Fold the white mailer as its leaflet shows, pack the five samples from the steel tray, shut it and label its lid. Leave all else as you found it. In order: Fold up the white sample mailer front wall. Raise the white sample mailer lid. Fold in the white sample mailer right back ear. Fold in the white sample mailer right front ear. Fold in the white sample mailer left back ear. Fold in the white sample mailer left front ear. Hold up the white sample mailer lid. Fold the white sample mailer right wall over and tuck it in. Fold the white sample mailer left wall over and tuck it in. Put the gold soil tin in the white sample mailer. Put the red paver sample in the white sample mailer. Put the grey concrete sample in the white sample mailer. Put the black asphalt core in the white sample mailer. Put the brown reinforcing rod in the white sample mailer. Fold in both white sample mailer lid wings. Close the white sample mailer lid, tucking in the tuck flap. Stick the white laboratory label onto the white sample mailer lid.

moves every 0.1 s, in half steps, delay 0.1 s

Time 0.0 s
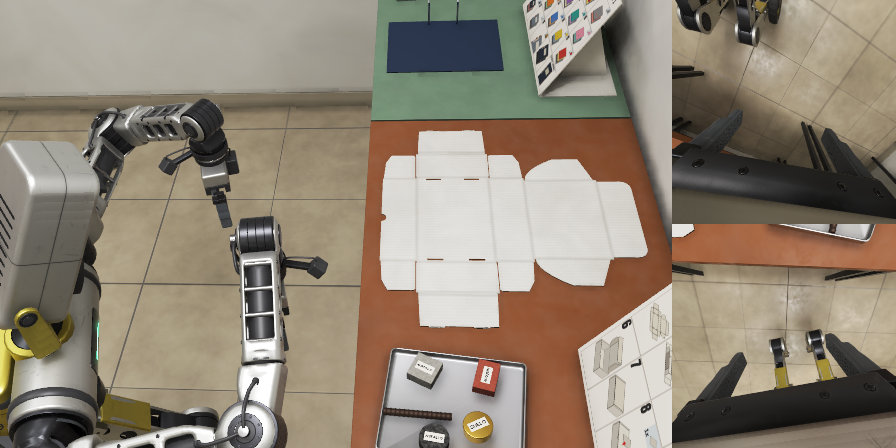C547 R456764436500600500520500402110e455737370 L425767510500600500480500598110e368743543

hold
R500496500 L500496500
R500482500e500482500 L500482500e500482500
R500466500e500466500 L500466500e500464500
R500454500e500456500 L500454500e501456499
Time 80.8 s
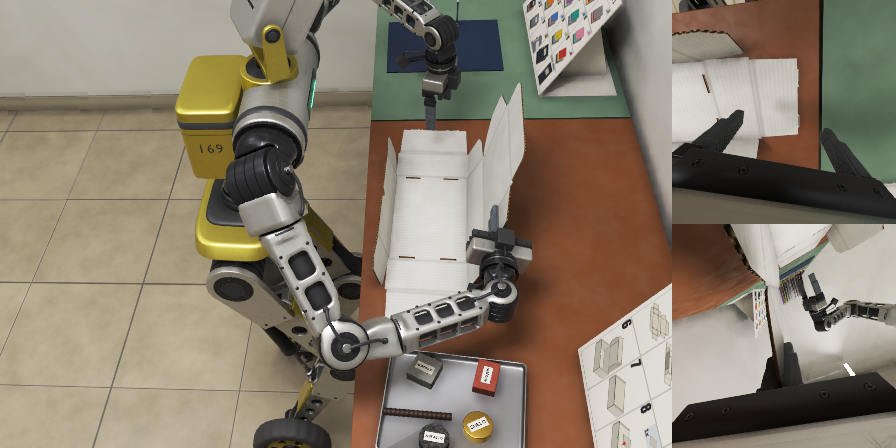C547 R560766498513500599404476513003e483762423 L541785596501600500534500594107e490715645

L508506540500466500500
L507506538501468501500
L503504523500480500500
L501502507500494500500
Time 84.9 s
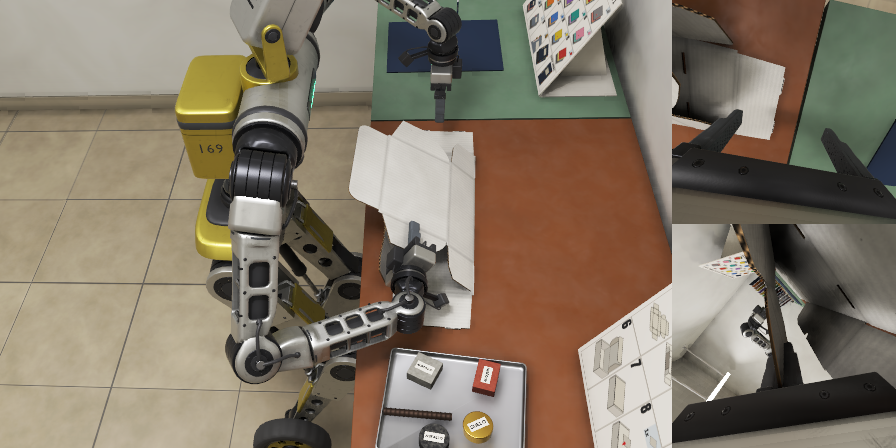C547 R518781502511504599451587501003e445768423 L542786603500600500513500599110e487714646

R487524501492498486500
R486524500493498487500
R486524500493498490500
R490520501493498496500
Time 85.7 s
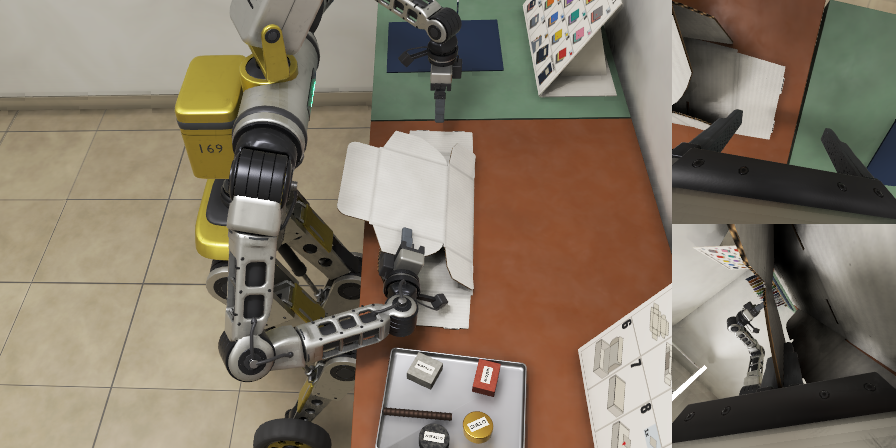C547 R515785503511508599466594496003e443768424 L542786603500600500513500599110e487715646

hold
hold
hold
hold
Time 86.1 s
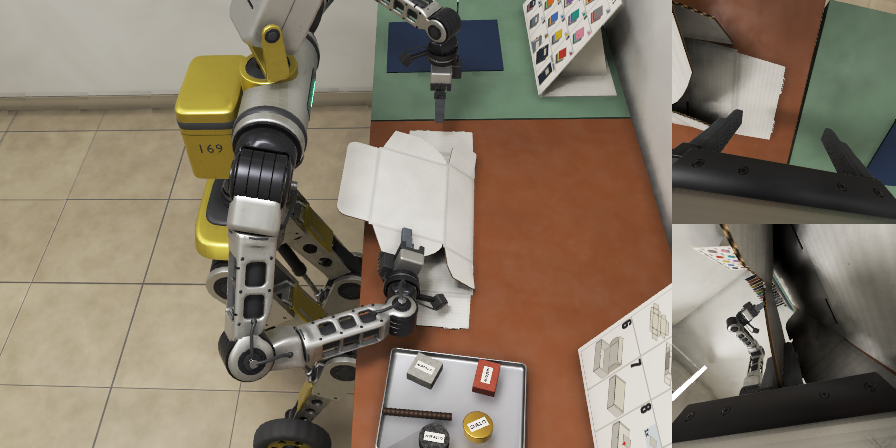C547 R515785503510508599466594496003e443768424 L542786603500600500513500599110e487715646

hold
hold
hold
hold
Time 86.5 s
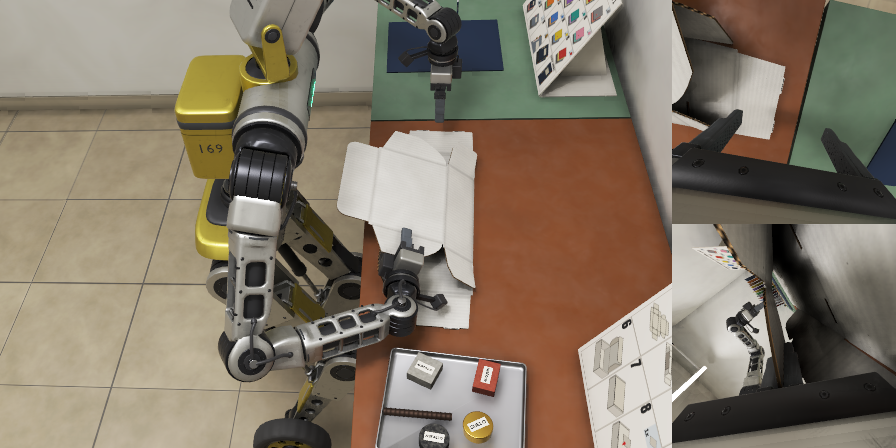C547 R515785503510508599466594496003e443768424 L542786603500600500513500599110e487715646

hold
hold
hold
R499506499499500504500
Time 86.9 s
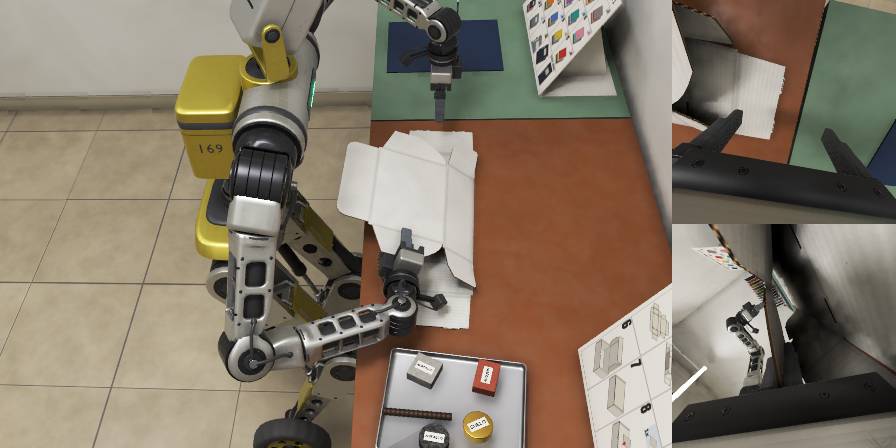C547 R515785503510508599466594496003e443768424 L542786603500600500513500599110e487715646

hold
hold
R500506500
hold
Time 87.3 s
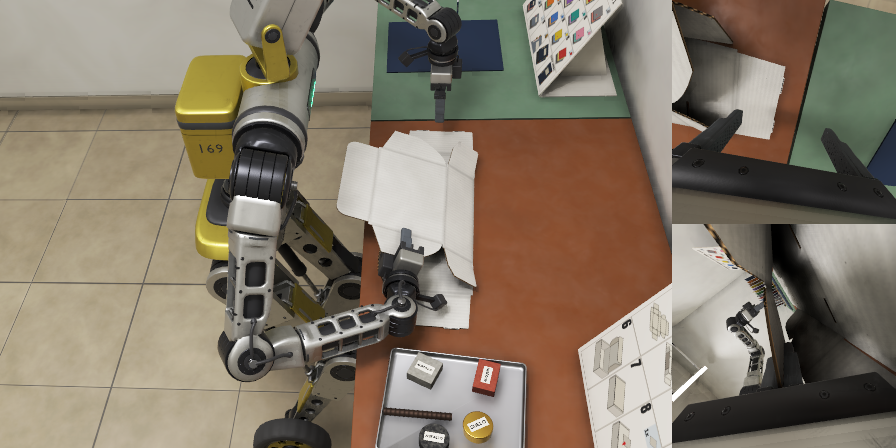C547 R515785503510508599466594496003e443768424 L542786603500600500513500599110e487715646

hold
R504498499501500513500
R510488499504502524500
R516482499506502528500
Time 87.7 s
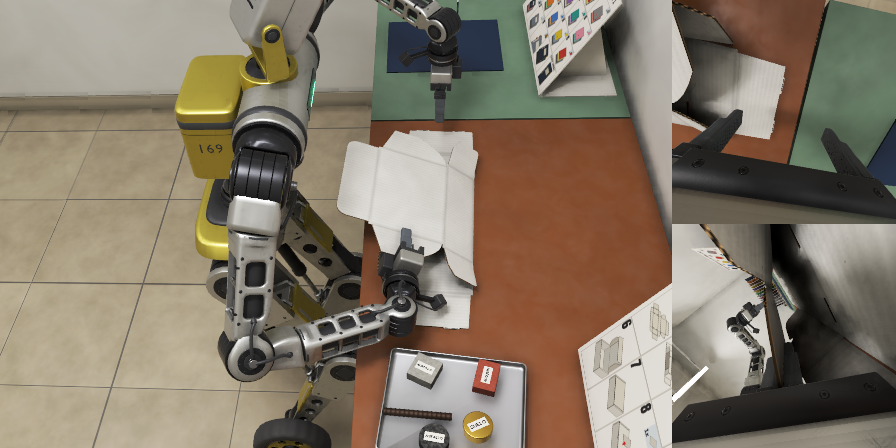C547 R515785503510507599461592498003e443768423 L542786603500600500513500599110e487715646

R518480499508504528500
R521480499508504528500
R527478499506502528500
R530478499506502528500
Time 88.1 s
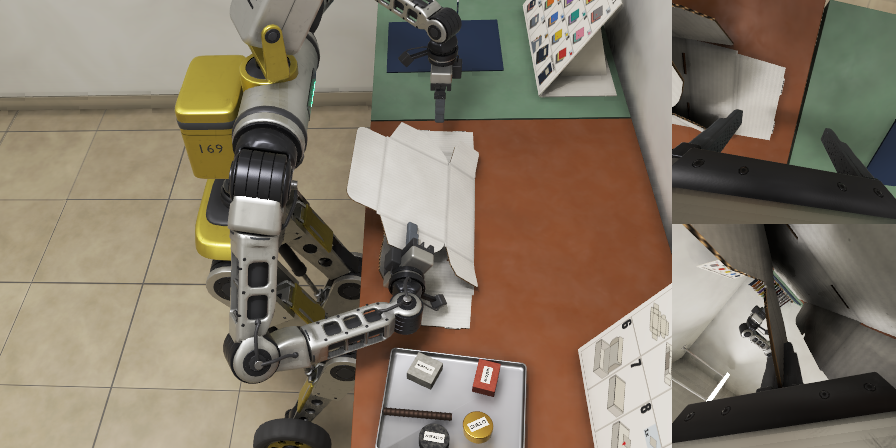C547 R519780502511503599444583504003e447768422 L542786603500600500513500599110e487715646

R528478500506502528500
R528480500506502528500
R531478500504502530500
R534480500504502530500
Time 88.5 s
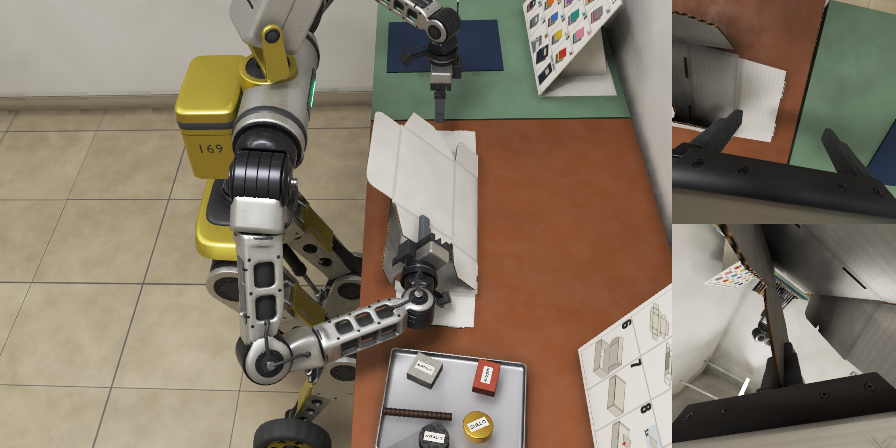C547 R525775502511501599430571507003e453768421 L542786603500600500513500599110e487715646

R535482502503502528500
R537486503503500528500
R538486502503500528500
R537488503501500530500
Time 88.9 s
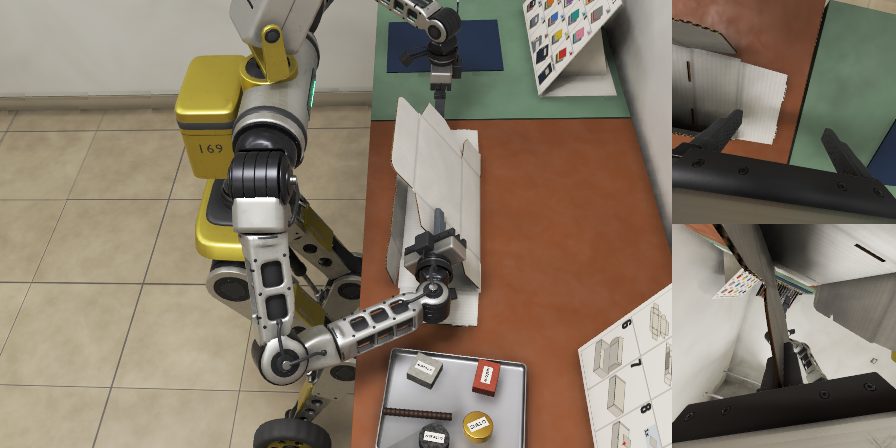C547 R534770503511500599416553509003e461767421 L542786603500600500513500599110e487714646

R537488503503500531500
R540492503503498531500
R542496506501498530500
R542498506501500530500
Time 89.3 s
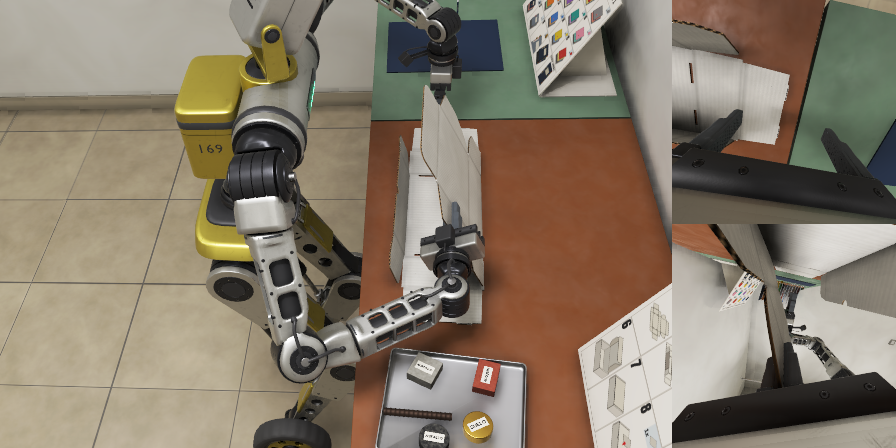C547 R541767503510500600408538509003e470766422 L542786603500600500513500599110e487714646

R542500506501500530500
R542502506500498531500
R544506507500498531500
R542508506500500531500
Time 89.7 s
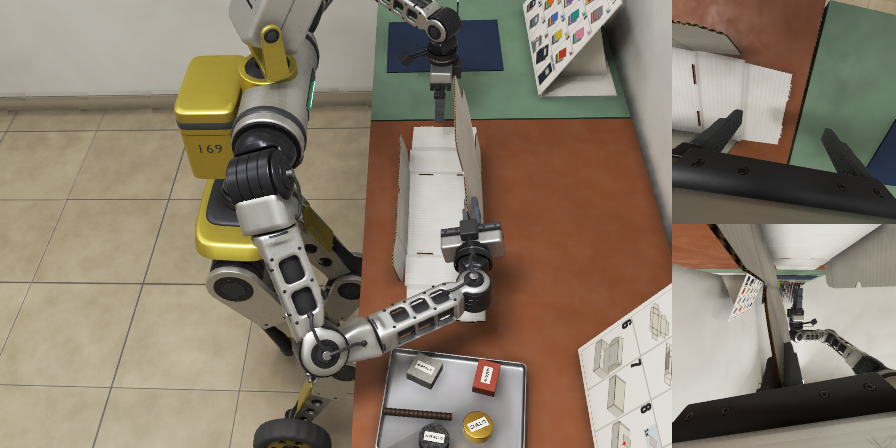C547 R550764503509500600402519509003e479764423 L542786603500600500513500599110e487714646

R541512510500500531500
R541516513501498530500 L501500501
R541518510501498530500
R541520510501498530500
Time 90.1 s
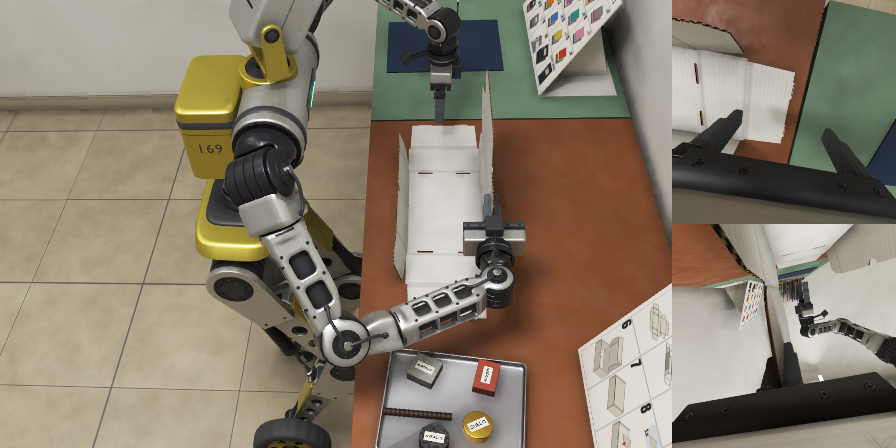C547 R560764504508500600400496508003e487763427 L542786603500600500513500599110e487714646

R538522510501498530500
R537522509501498530500
R532522507500498528500
R521518504500500520500
